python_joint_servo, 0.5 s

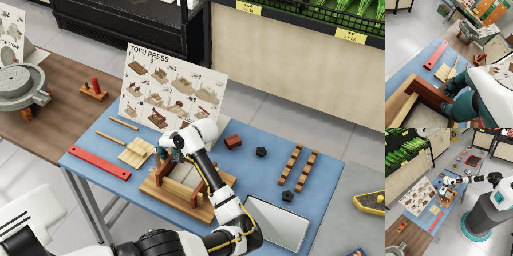R joints 15 42 106 66 -78 -26, 486 -326 121, 5 8 -100, 76 65 9, 7, tips 15 35 124, 24 56 125, 6 56 126, -10 43 56, -22 42 51. Torso joints 357. Base. Camera -317 -162 1228, 62 -19 -76, -35 -94 -4
arm.servo_j([0.262, 0.731, 1.857, 1.154, -1.358, -0.451])
arm.gripper.move(0.007)
arm.move_thumb(0.015, 0.035, 0.124)
arm.move_index(0.024, 0.056, 0.125)
arm.move_middle(0.006, 0.056, 0.126)
arm.move_ring(-0.010, 0.043, 0.056)
arm.move_little(-0.022, 0.042, 0.051)
torso.move(0.357)
base.move(0.000, 0.000, 0.000)

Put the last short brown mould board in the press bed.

arm.servo_j([0.225, 0.706, 1.869, 1.103, -1.315, -0.479])
arm.gripper.move(0.000)
arm.move_thumb(0.017, 0.055, 0.117)
arm.move_index(0.022, 0.047, 0.121)
arm.move_middle(0.006, 0.047, 0.122)
